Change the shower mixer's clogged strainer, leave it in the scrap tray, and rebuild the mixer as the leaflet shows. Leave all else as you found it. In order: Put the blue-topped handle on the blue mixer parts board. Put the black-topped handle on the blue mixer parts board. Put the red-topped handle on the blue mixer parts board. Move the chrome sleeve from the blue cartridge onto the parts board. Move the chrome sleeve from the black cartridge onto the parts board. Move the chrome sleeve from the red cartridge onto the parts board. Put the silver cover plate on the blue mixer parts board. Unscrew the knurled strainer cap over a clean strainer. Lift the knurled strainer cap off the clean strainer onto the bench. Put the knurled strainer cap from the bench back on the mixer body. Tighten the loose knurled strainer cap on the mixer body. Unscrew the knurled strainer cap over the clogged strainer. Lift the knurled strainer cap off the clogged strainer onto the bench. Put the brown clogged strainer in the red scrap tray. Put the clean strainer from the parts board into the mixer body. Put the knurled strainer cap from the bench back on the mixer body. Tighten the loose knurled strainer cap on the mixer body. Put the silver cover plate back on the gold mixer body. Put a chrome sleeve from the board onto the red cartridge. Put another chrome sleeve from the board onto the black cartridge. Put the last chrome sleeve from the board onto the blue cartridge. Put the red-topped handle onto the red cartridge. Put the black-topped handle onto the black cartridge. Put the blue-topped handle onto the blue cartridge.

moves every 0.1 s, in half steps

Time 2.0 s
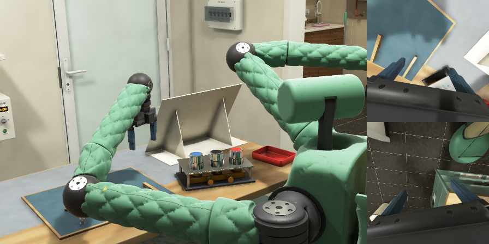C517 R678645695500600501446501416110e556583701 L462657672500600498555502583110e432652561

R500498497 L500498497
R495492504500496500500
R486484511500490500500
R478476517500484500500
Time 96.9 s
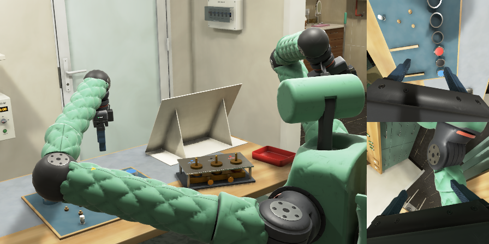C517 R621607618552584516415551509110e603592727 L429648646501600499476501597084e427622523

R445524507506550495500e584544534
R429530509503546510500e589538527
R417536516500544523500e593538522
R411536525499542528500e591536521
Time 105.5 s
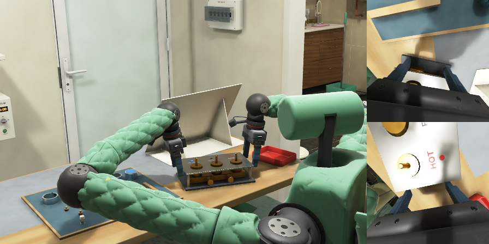C517 R560681683488599495474501597085e680651731 L493681667515599502476502597084e431641552

R498500497 L507494500
R496500495 L506494498
L503494498
R500498497
hold
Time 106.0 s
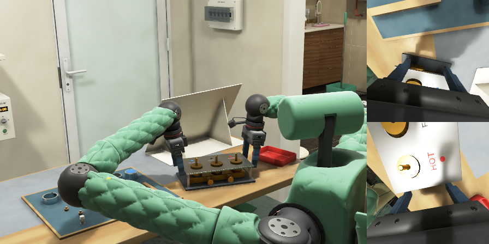C517 R560681683488599495474501597085e680650732 L493681667515599502476502597084e432641552

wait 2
R498496497 L503498498
R495496496 L506498498
R494498495 L509498498
L510498500
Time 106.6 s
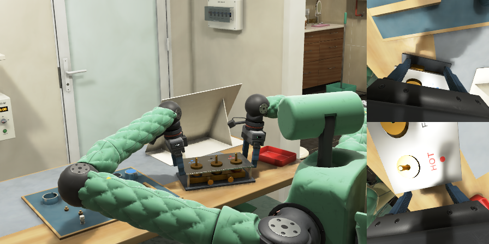C517 R560681683488599496474501597085e679650732 L493681667514599502476502597084e432641553

hold
L507498500
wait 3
R495496496
L509496498
R495494496 L509494498
R496492495 L510492500
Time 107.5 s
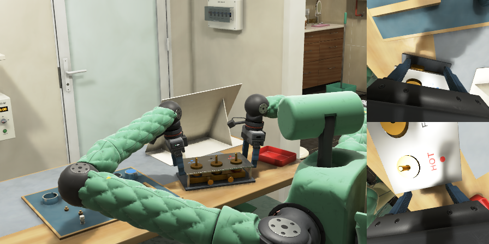C517 R560681683489599496474501597085e679650732 L493681667514599502476502597084e432640553

R496490495 L510492500
R495490496 L509490498
R495490496 L509490498
R495490496 L507490500
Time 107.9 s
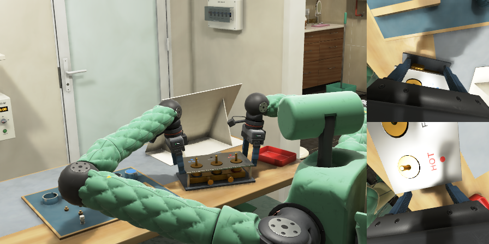C517 R560680683489599496474501597085e679650732 L493679667514599502476502597084e432640553

R495488496 L507490500
R495488496 L509488498
R496486495 L509488498
R496486495 L509488498
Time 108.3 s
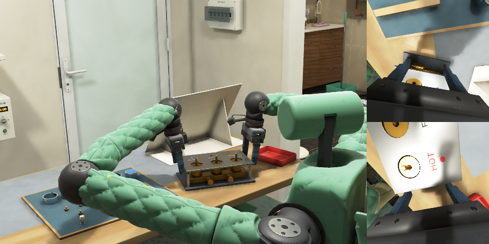C517 R560678683489599496474501597085e678649732 L493678667514599502476502597084e432639553

R495488496 L509490498
hold
hold
hold
R495492496 L509492498
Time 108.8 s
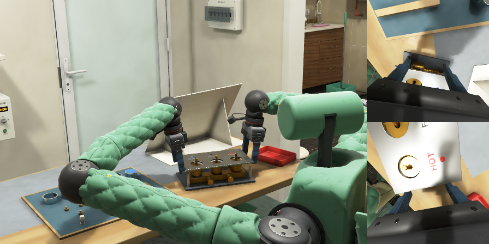C517 R560677683489599496474501597085e678649732 L493677667514599502476502597084e432639553

R495486496 L509486498
R494478495 L509478498
R494474495 L509474498
R495470496 L509470498
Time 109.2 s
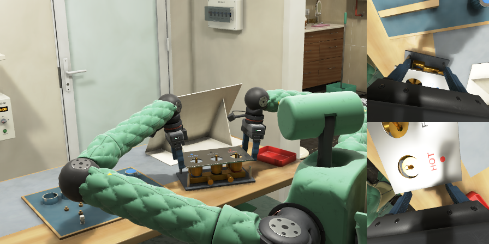C517 R560674683489599496474501597085e678648732 L493674667514599502476502597084e433637553

R495468496 L509468498
R494464495 L507466500
R492464493 L505464496
R486462491 L500462493
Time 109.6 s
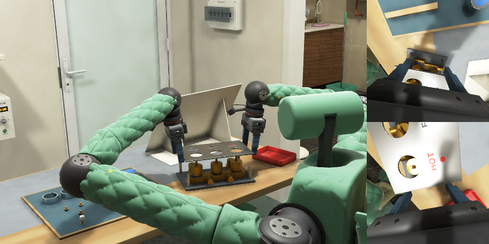C517 R559668683489599496474501597085e676645732 L493668667514599502476502597084e434634553

R479464486 L491464489
R471470479 L482470483
R465480477501498502500 L473480475500498497500
R460486478501496502500 L466488468500496497500
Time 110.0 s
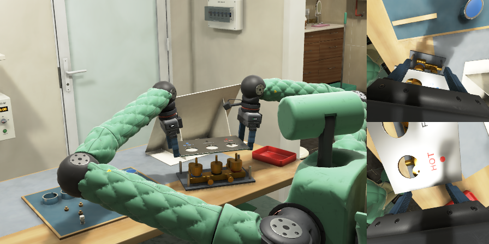C517 R555663680489599496474501597085e670639734 L488662664514599502476502597084e433633549

R459494479500494503500 L463496465502494499500
R459496479498494501500 L459498463502494499500
R459496479500492500500 L457496460500492500500
R453496478501492502500 L457496460500492500500
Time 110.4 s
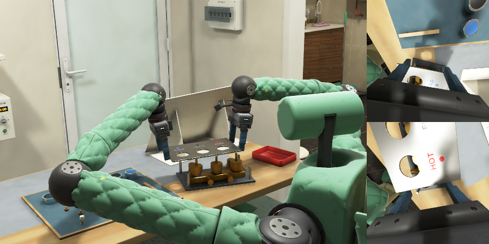C517 R546663676489599495470501595085e660633735 L480662657514599503471501596084e429634540

R448498475501492502500 L460496460500492500500
R443496475500492500500 L462498461500492500500
R442496474500492500500 L462498461500492500500
R442498471498494501500 L461498462500492500500
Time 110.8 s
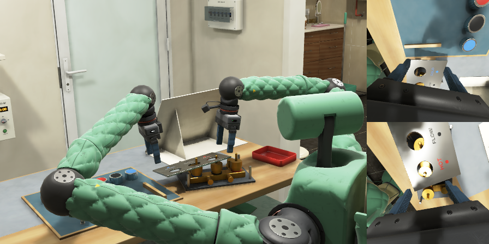C517 R534662672489599494464501593085e647626736 L472662649514599504466501594084e427636530

R442498471500492500500 L460498460500492500500
R442498474501492502500 L460498460500492500500
R441498472501492502500 L460498460500492500500
R441498472498492501500 L461498462500492500500
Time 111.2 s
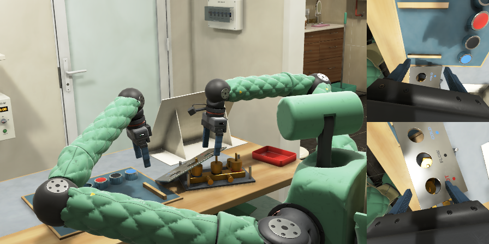C517 R522663666489599494459501591085e633621736 L463662641514599505460501592084e425638520

R441496472500492500500 L460498460500492500500
R441498472500492500500 L462498461500492500500
R440498471501492502500 L460498460500492500500
R441498472501492502500 L461498462500492500500
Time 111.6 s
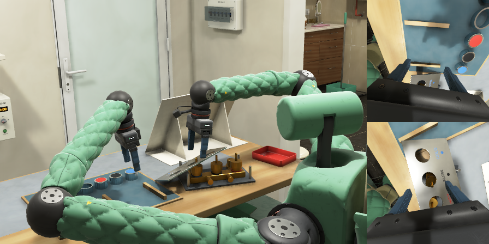C517 R509663661490599493454501589085e618618735 L454663634514599505455501589084e424640511

R442496471500492500500 L461498462500492500500
R441498472498492501500 L462498461500492500500
R442500471500492503500 L461498462500492500500
R442498471501492502500 L462498464500492500500
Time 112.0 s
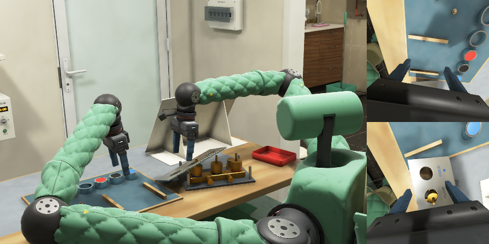C517 R496663656490599492449501586085e604616733 L446663626514599506450502587084e424642502

R444496473500492500500 L462498466500494500500
R447498473500494500500 L464500467500494500500
R447502473500494500500 L467498467500492503500
R449510476501492502500 L474506469500492503500
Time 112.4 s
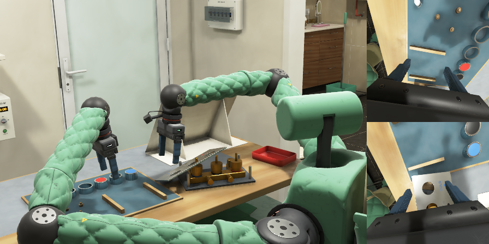C517 R485663650491599492444502583085e591614729 L438663619513599507445502584084e424643495

R458522482501492502500 L479520476500494500500
R469534489498494501500 L488534484500494500500
R481540492498496501500 L498540491500494500500
R491542494 L506542498
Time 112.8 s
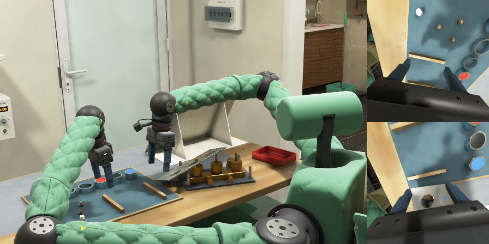C517 R477670647491599491441502580085e583617728 L435670615513599508442501581084e424647490

R498540494 L508540504
R499536496 L509538506
R498534497 L508536504
R496532495 L508530504
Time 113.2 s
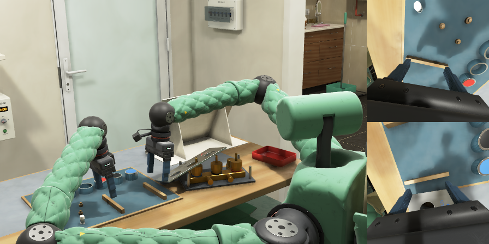C517 R476678646490599491440501580085e580621729 L436678616513599508441501581084e424651489

R496532495 L508530504
R496526495 L508526504
R498522497 L508522504
R498520497 L508518504
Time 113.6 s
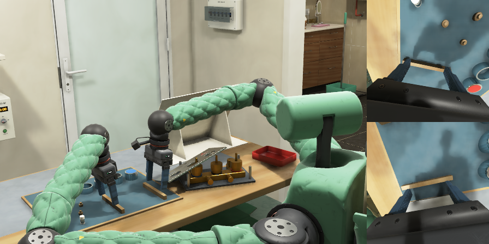C517 R475685645490599491441501580085e578624729 L437685617513599508441501581084e424654489

R498518497 L508516504
R498510497 L505512504
R499502498500498500500 L504504502
hold
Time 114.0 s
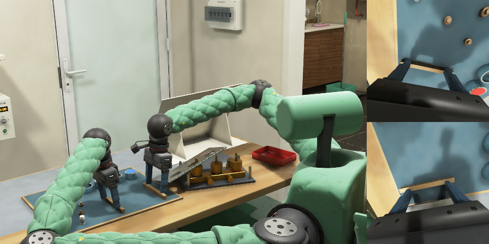C517 R474687645490599492440501580085e577625729 L438687618513599508441502581084e423656490

hold
hold
R500490497 L501492502
R500476497 L501484502
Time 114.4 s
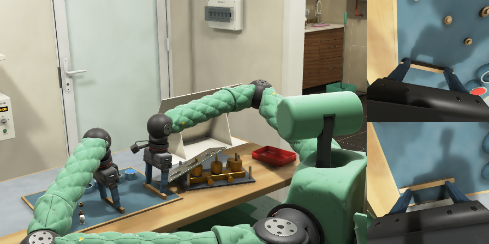C517 R474687645491599492440501580085e577625729 L438687618513599508441502581084e423656490

R500462497 L502478499
R503454498 L503474498
R505448496 L504472499
R505442496 L503468500
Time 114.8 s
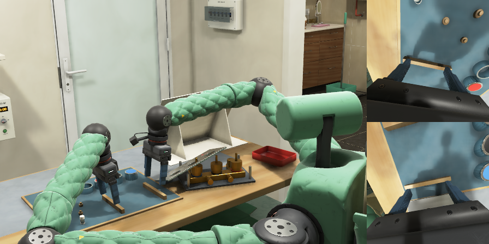C517 R474678645490599491440501580085e577622728 L438683618513599508441501581084e423654490

R503438498 L503466500
R502434499e500476487 L503464500
R501426502 L503462500
R505420504 L504460499
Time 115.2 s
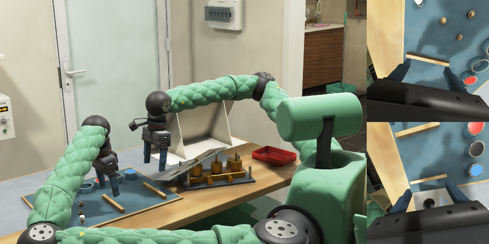C517 R474665644490599491440501580085e579616725 L438676618513599508441501581084e424651492

R512416509500502500500 L506456501
R522422516 L505456504e501480517
R539430525502506499500 L510456507
R556442533500508497465 L519458511500500500471
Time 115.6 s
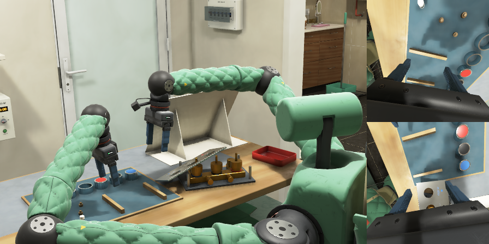C517 R478649647491599492442501581085e584610725 L439667618513599508441501581084e424646493

R573460542502510496500e563496517 L527460515499502498500
R581480549502512496500 L530462520496502495500
R583494552502512496500 L537468525495504494500
R580504552502512496500e575522526 L541476527495504494500
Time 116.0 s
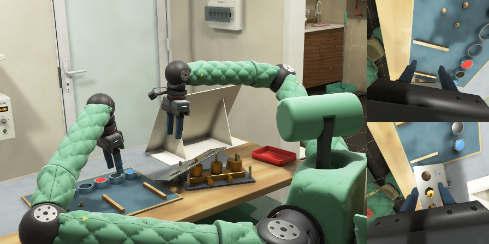C517 R493644657492600494448502586050e600611729 L445660622516599506443505582055e424643500

R584506554502512496500 L545484526496504491500
R587502551502510496500 L545486523496504491500
R587502551502510496500 L547492525496506491500e500496546
R585500548502512496500 L546496528496506491500e504480542
